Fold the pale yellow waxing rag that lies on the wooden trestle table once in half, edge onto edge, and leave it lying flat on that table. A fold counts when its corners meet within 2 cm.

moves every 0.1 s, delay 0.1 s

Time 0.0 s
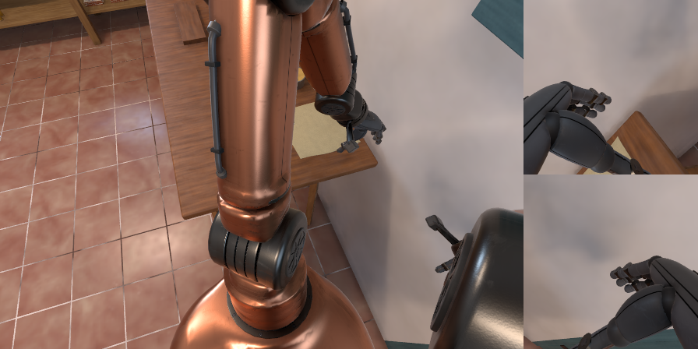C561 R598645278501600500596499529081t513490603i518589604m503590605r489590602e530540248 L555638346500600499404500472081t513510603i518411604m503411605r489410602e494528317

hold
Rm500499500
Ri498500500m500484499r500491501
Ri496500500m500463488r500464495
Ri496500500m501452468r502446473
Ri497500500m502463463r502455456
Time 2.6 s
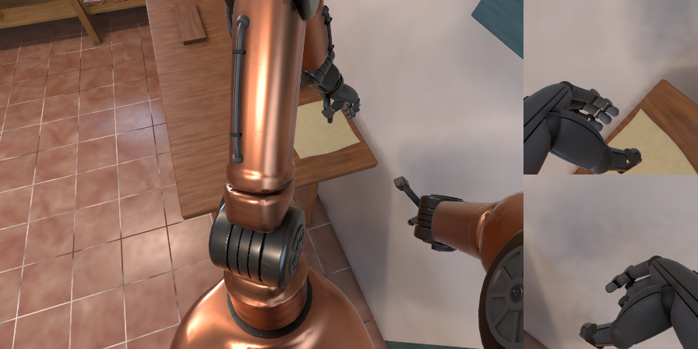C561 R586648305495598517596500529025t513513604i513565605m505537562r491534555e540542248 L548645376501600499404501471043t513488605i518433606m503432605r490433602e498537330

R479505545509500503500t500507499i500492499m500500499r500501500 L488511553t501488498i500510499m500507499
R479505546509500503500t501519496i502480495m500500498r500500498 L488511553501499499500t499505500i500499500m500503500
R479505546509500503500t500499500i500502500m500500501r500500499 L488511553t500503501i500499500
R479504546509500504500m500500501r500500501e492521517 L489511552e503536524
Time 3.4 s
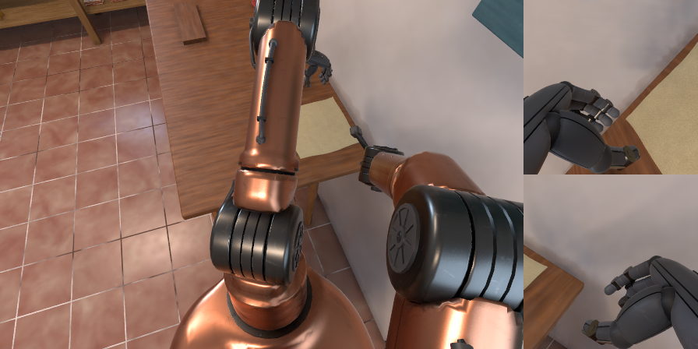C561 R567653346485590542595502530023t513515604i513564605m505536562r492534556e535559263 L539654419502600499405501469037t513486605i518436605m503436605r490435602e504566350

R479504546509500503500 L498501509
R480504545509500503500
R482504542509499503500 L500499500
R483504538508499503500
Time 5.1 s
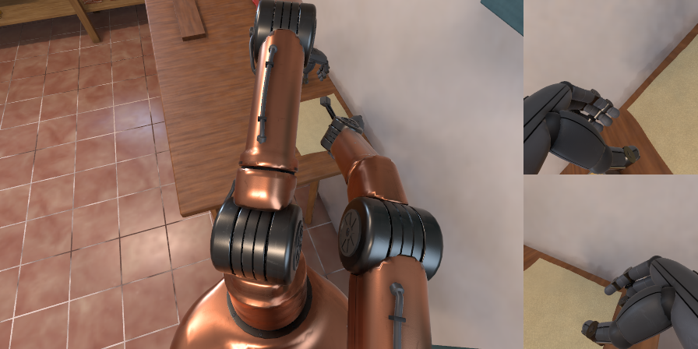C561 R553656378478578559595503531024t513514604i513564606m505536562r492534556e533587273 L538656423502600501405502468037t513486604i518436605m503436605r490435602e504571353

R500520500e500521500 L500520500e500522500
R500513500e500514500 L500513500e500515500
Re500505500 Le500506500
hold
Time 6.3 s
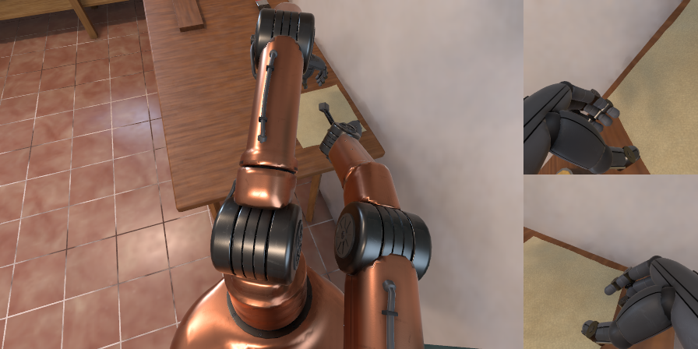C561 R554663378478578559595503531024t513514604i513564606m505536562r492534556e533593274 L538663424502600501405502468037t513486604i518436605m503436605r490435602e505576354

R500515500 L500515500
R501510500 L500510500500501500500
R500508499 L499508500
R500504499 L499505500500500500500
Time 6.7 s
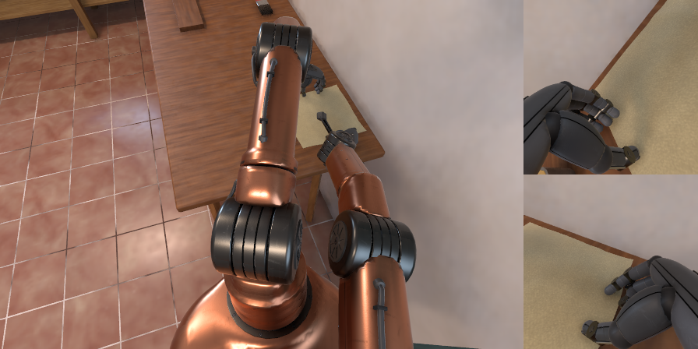C561 R554670379478578559595503532024t513514604i513564606m505536562r492534556e533601274 L539671424502600501405502469037t513486604i518436605m503436605r490435602e505582356

R499504499
hold
hold
Rt500505500i499495500 L500502500t500495500i500505500m500504500r500505500
L500503500
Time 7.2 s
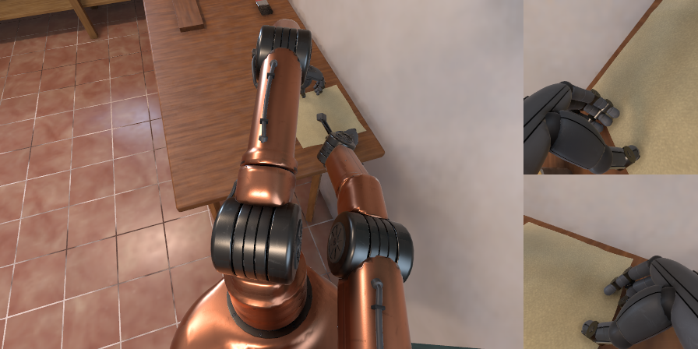C561 R554671379479578559595502531023t513514604i513563605m505536562r492534556e533602275 L538672424502600501405502469037t513486604i518436605m503436605r490435602e505583356

Rt500505500 Lm500504500r500505500
Rt500504500i500493499 Lt500496500i500505500m500504500r500505500
Rt500504500 Lt500496500i500504500m500504500r500505500
Lt500496500i500504500m500504500r500505500
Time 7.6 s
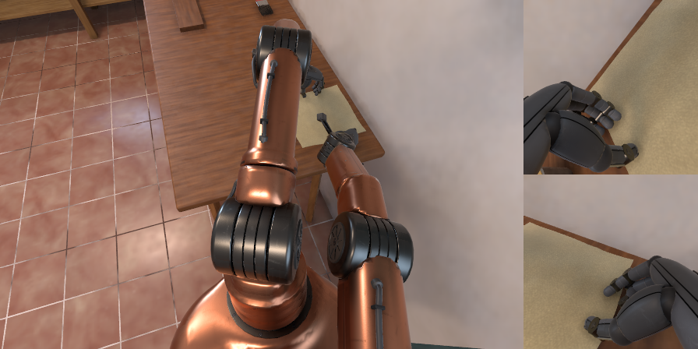C561 R554671379479578559595502531017t513519604i513562606m505536562r492534556e533602275 L538672424502600501405502469029t513483604i518441605m504441605r490441602e505583357

Rt500503500i500495500 Lt500495500i500505500m500504500r500505500
R499503500t500503500 Lt500495500m500504500r500505500
Rt500504500 Lt500495500i500505500m500504500r500505500
Ri500495500 Lt500494500i500505500m500504500r500505500
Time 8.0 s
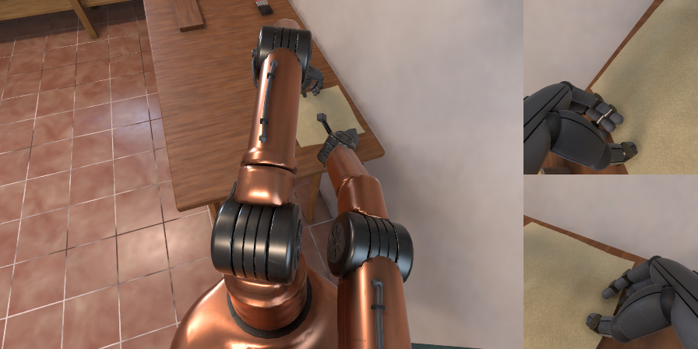C561 R554671379479578559595502531011t513523604i513557605m505536562r492534556e533602275 L538671424502600501405502469022t513481605i518447605m504446605r490447602e505583357

Rt500504500i500495500 Lt500494500i500505500m500504500r500505500
R498503499t500504500i500494500 L500503499t500494500i500505500m500504500r500505500
R498502499i500493499 Lt500493500i500505500m500504500r500506500
Rt499504500i500493499 L500502500t500493500i500505500m500504500r500506500
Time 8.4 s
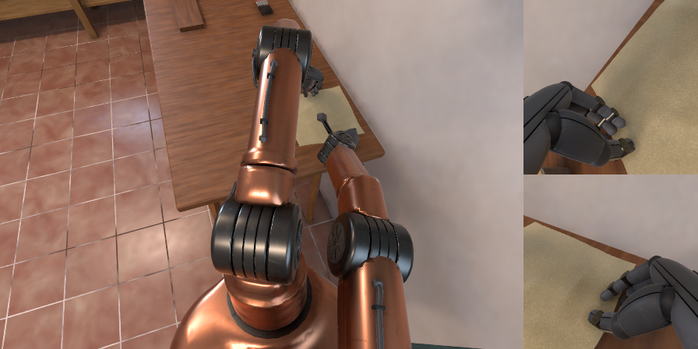C561 R554671379479578559595502531005t513527604i513554606m505536562r492534556e533602275 L538671424502600501405502469012t512476605i518453605m504451605r490453602e505583356

Rt499504500i500493500 Lt501493499i500506499m500504500r500506500
Lt500493499i500506498m500505500r500505500
Rt500504500i501494500 Lt500493499m500505500
R500500500t500504500i501493498 L501500499t500495500i500503499m500505500
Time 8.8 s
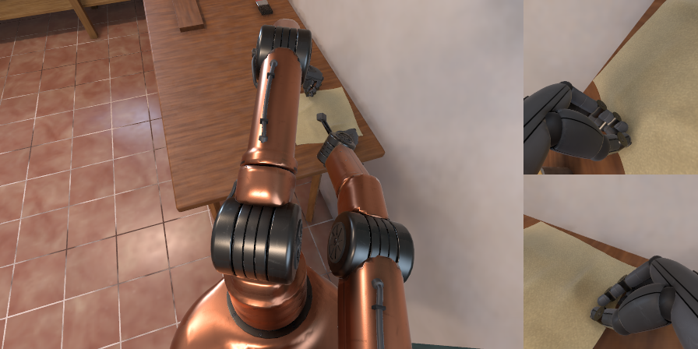C561 R554671379479578559595502531000t513531604i513547606m505536562r492534556e533602274 L538671424502600501405502469000t512469605i518459605m504455605r489460603e505583356

R500494500t500505500i501493498 L500494499t501495500i500502500m500505500
R499485500t500505500 L499486500t501494500m500504500
R493474503t500507499 L494474503t501493499
R488466506t500508499 L489466505i499501500
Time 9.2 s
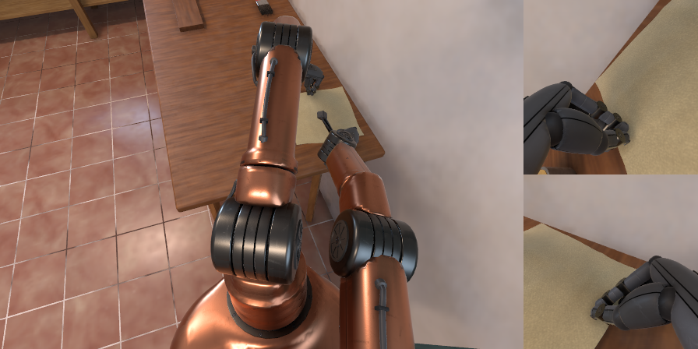C561 R554668379478578559595503531000t513532605i514542605m505536562r492534556e533598274 L538669424502600501405502469000t512467605i518459605m503460606r489461603e505581355

R486462507t501516494i502486494m500500499r500500499 L486461507t502481493i498510496m501506497
R486461507t501514494i502488495m500500498r500500498 L486461508t500497499i499500500m500498499r500497500
R486465507t500502499i499499500 L486466507
R486473507t502517493i501484493m500500497r500500497 L486474506t501498499
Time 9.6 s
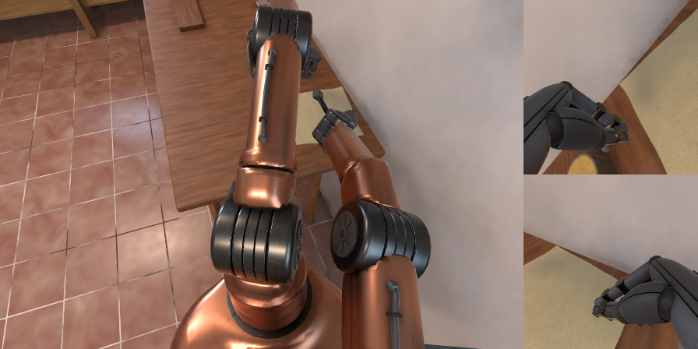C561 R548652382478578559595503531000t512536605i516542605m505536561r492534555e532590274 L533653427502600501405502469000t512465605i517459605m504460606r489461603e503573354

R491486504t503517493i503485493 L491485504t501491497i500504499m500501499r500498500
R497496501t502508497i502493498m500500497r500500498 Lt502490497i500505498m500502499
Rt502501499i500501500m500500497r500500498 Lt501493497i500504498
Rt503502498i501499499m500500499r500501498 Lt501497499i500502499m500501500
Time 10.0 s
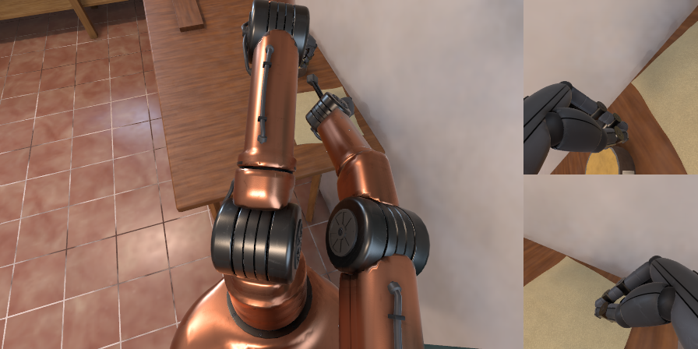C561 R544645384478578559595503531000t510536604i515542605m505536558r492534552e530588274 L529646429502600501405502469000t512464605i518457606m503458605r490458602e501572353

Rm500500501r500501500 Lt501497499
Rt501503499i500501500m500500502r500500502 Lt501495499i500503499
Rt501504499i500501500m500500503 Lt501495499m500501499
Ri500500499 Lt501496499
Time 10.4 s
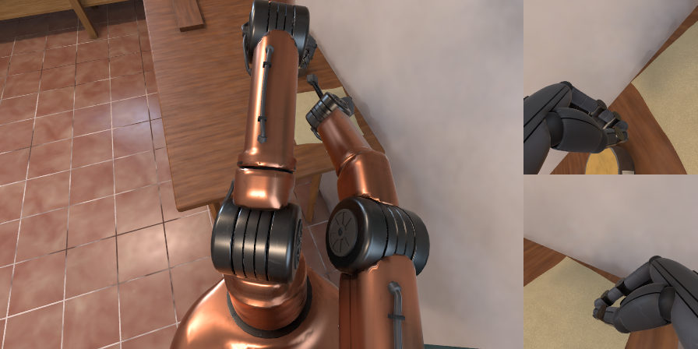C561 R544645384478578559595503531000t511533604i516541605m505536558r492535551e530588274 L529646429502600501405502469000t512464605i518457606m503458606r490458602e501572353

Rt501504499i500501500r500500501
Rm500500501r500500501
Rr500500501 Li499503499
Rm500500501
Rr500500501
hold
Rt501503499
Ri500502500
hold
Rt501504499
Ri500501500 Lt501497499
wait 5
Rt501503499
hold
hold
hold
Rt501504499 Li500502500
hold
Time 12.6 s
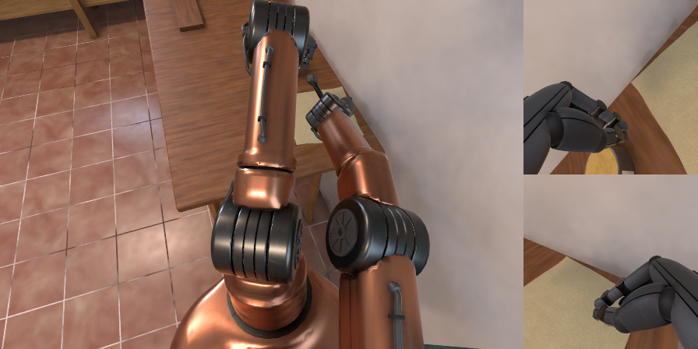C561 R544645384478578559595503531000t511533604i516541605m505536561r492534554e530588274 L529646429502600501405502469000t512464605i518457606m503458605r490458602e501572353

hold
Lt500498499
Rt501503499 Li500501500
hold
Lt501497499
Lt501496499i500502499
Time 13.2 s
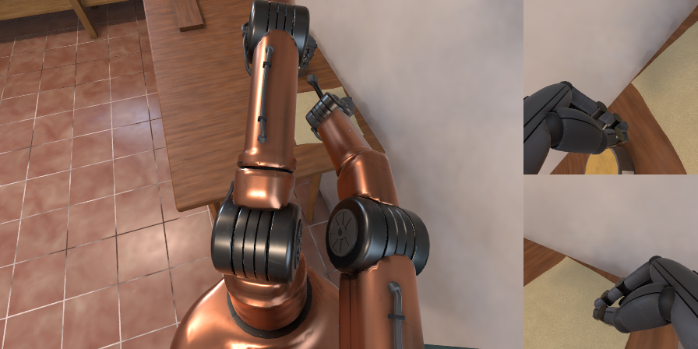C561 R544645384478578559595503531000t511533604i516541605m505536561r492534554e530588274 L529646429502600501405502469000t512465605i518457606m503458605r490458602e501572353

Rt501504499m500500499r500500499
Lt501495499i500503499
Lt501495498
Li499503499
Rt501503499 Lt500497499
Lt500496499
hold
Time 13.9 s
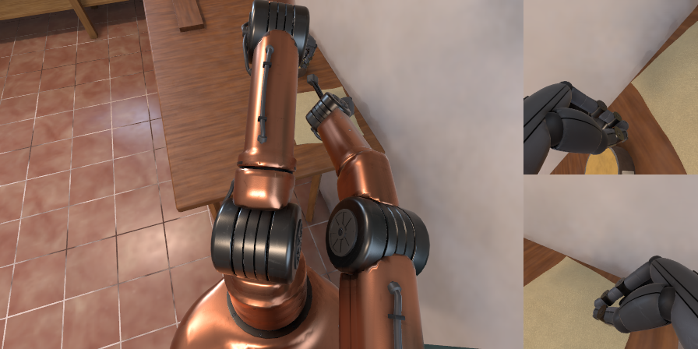C561 R544645384478578559595503531000t511533604i516541605m505536560r492534553e530588274 L529646429502600501405502469000t512464605i518457606m503458605r490458602e501572353

hold
Rt501504499
Lt501496499
hold
hold
Lt501497499
hold
hold
Li500502499
hold
Lt501496498
Li500503499
Lt501496498
Rt501503499
Ri501502500
Li499503499
Ri500501500
Ri500501500
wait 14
Lt500496499
R501501499501501500500t501502499i500503500 L502501499t500498499i500501500m500499500r500499500
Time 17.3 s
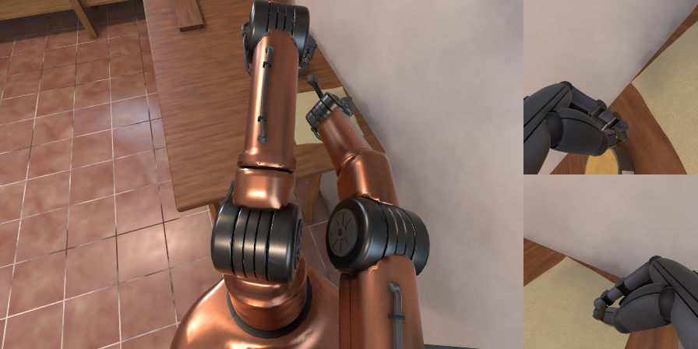C561 R544645384478578559595503531000t511533604i516541605m505536560r492534553e530588274 L529646429502600501405502469000t512464604i518457606m503458605r490458602e501572353

R503505498501502500500t501493500i499511502m500500501r500500501 L505505499500501500500t500507501i501492501m500491501r500492501
R504511496500503499500t501482500i500522502m500500502r500500502 L509511498500503500500t500518501i501484501m499480502r500482501
R505517494500504499500t501479500i499525502 L513516496500504501500t500522500i500480499m500480500r500479500e502510504
R507519494500504499500t500484500i497521500 L515518496500505501500r500485499
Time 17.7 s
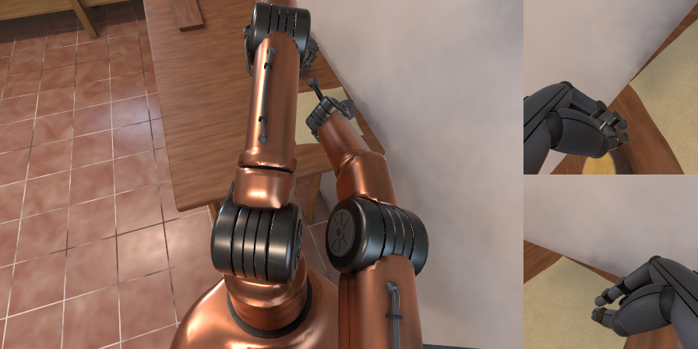C561 R546648383480578560596502529002t511528604i516548607m505536561r492534554e530589274 L531649428502600501404502471006t512469605i519451607m503450606r489451603e502573354

R507519493500505499500t500492500i498509498m500500501 L516519496500505501500m501493499
R507519493500505499500t500498500i498502498 L516519496500505501500t501503500
R507519494500505499500i499498499e493510501 L515518496500504501500i499499500
R506516495500504499500t500501500 L513515496500504501500i499500500
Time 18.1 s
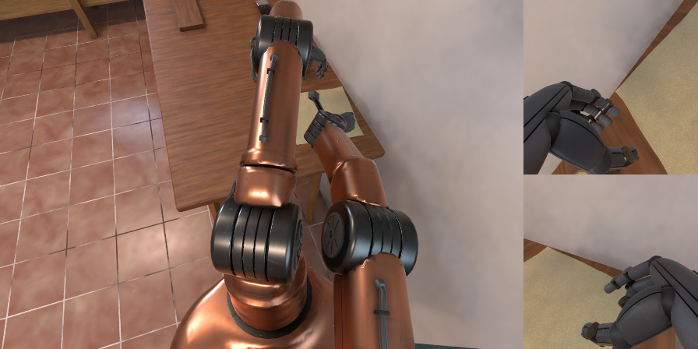C561 R549656380486578561598501522027t512512604i514566606m505536562r492534555e529592274 L538657427500600500402500478038t512486604i518436605m503436605r489436602e505579355

R504511496500503499500t501501500i500499500 L509510497500503500500
R502506497t501501500 L505506498
L502502499
R500500499t500502500i499499499
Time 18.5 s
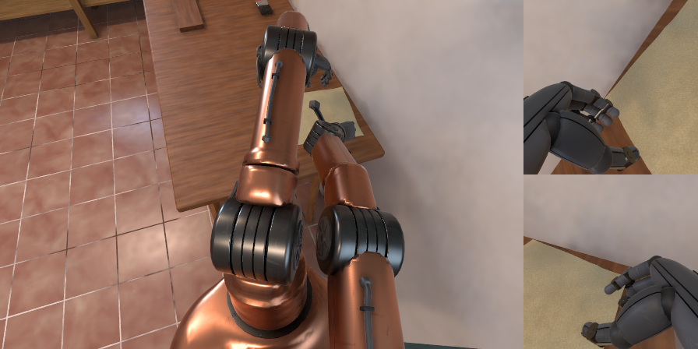C561 R551662379489578562598499518025t512513604i513565606m505536562r492534555e527595275 L542662425500600500402500482038t513486604i518435605m504436605r489436602e507584356

hold
Rt500501500
R500505500 L500504500
R500515500 L500515501
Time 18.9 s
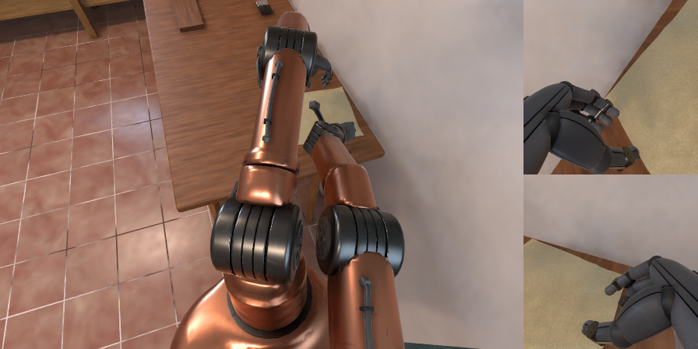C561 R551662379489578562598499518023t512514604i512564605m505536562r492534555e527595275 L542663425500600500402500482038t513486604i517435605m504436605r489436602e507584356

R500521499 L500521501
R500518500 L500518501
R500512500 L500512500
R500509499 L499509499
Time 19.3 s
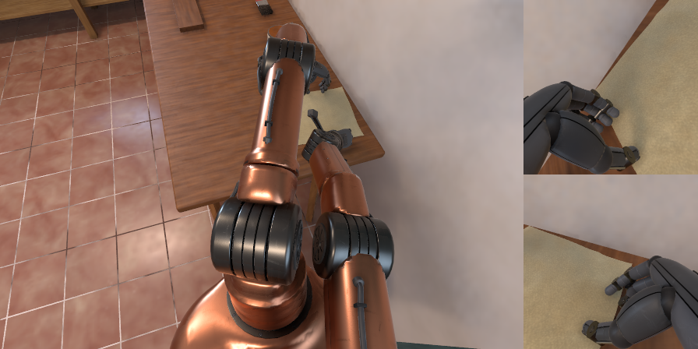C561 R551670379489578562598500518023t512514604i512564605m505536562r492534555e527602275 L542671426500600500402500482038t513486604i517435605m504436605r489436602e507590357

R500507499 L500506500
L500504500
Ri500500501
Lt500499500
Ri500501501
hold
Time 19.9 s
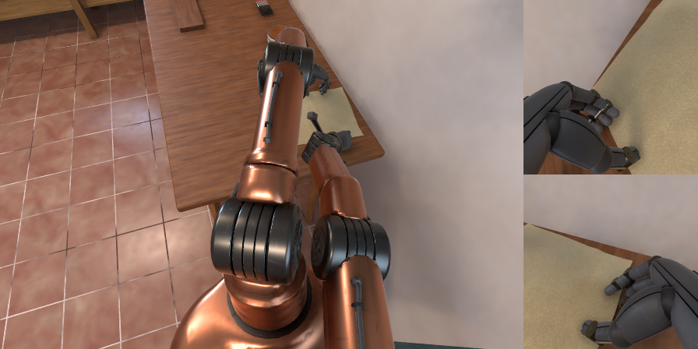C561 R551671379490578562598499518023t513514604i513563605m505536562r492534555e527605275 L542672426500600501402500482038t513486604i517436605m504436605r489436602e507592358

L500505500
Rt498501500
Ri499502500 Lt500498500
hold
Ri499502500 Lm499500500
Ri499502500
Rt499505500i500495500 Lt500494500i500505500m500505500r500505500
Lt500495500
Lt500495500r500505500
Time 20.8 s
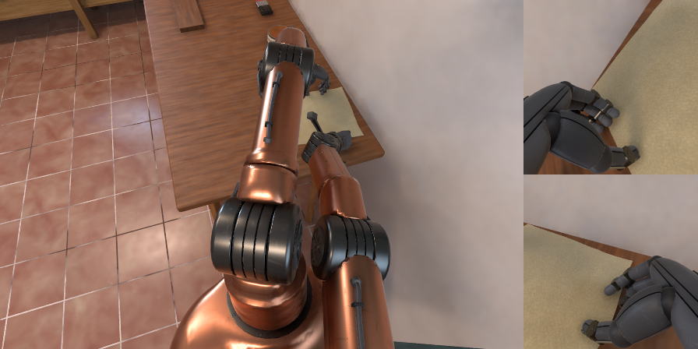C561 R551671379490578562598499518022t513516604i513563606m505536562r492534555e527605275 L542672426500600501402500482034t513484604i517437605m503438605r489438602e507592358

R499504500t499504500i500494500 Lt500495500i500505500m500505500r500505500
Rt499504500i500494500 Li500505500m500505500r500505500
Rt499504500i499494500 Lt500495500i500505500r500505500
Rt499504500i499493499 Lt500495500i500505500m500505500r500505500
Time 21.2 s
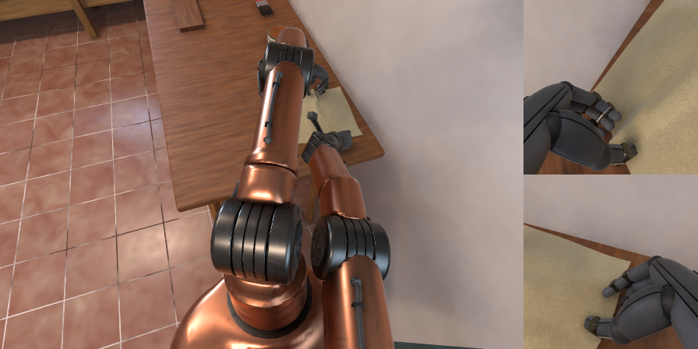C561 R551671379490578562598499518015t513520605i513560606m505536562r492534555e527605275 L542672426500600501402500482025t512481605i517442605m503444605r489444602e507592358

Rt499504500i500492499 Lt500495500i500505500m500505500r500505500
Rt499504500i500491499 Lt500494500i500505500r500505500
Rt500504500 Lt500494500i500505500m500505500r500506500
Rt499504500i500495500 Lt500494500i500505500m500505500r500506500
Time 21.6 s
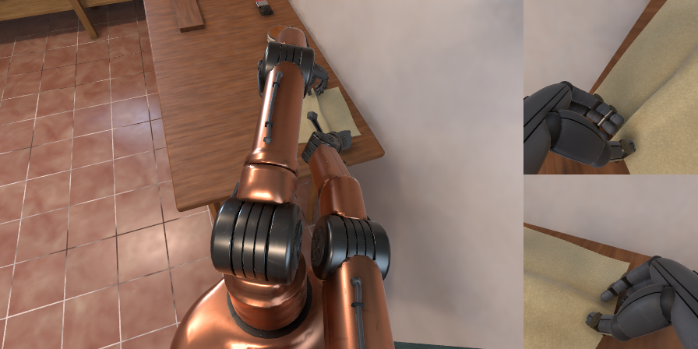C561 R551671379490578562598499518008t513524605i513552605m505536562r492534555e527605275 L542672426500600501402500482016t512477605i517448605m503449605r489450602e507592358

Rt499505500i501495500 Lt500493500i500505500m500505500r500506500
Rt499506500i501495500 L500505499t500493499i500506500m500505500r500506500
Rt499506500i501494500 Lt501492499i500506500m500505500r500506500
Rt498506499i500494499 Lt501492499i500506499m500505500r500506500
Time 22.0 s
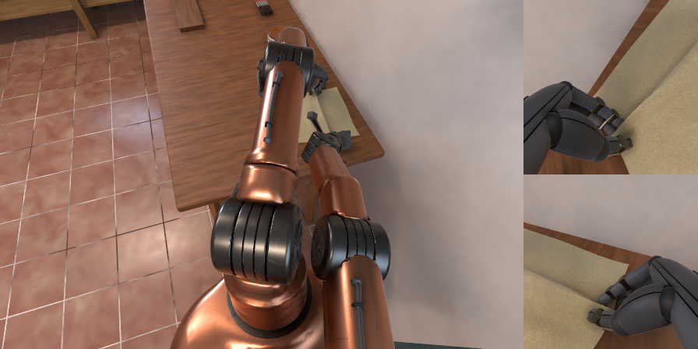C561 R551671379489578562598499518002t514528605i514547606m505536562r492534555e527605275 L542672426500600501402500482005t512472605i517454606m503455605r489457603e507592358

R500504500t498507499i500494499 Li500506499m500505500
Rt498507499i501494498 Lt500497500i500506499m500505500
Lt501492497m500503498
Rt498507499i501495498 Lt503477490i499514494m501507496
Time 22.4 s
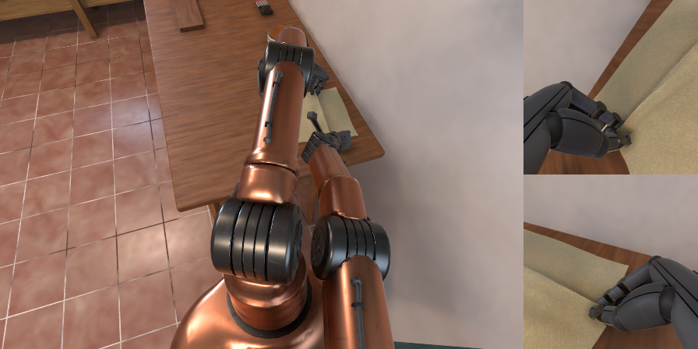C561 R551671379489578562598499518000t515531605i514543606m505536562r492534555e527605275 L542672426500600501402500482000t512470605i518458606m503458606r489462603e507592358

Rt498508499 Lt505464481i497520490m501511494
Rt498505499i500499500 Lt506460477i498523487m501512493
Rt499517493i502486494m500500499r500500499
Rt501530484i505473485m500500497r500500497 Lm500512493
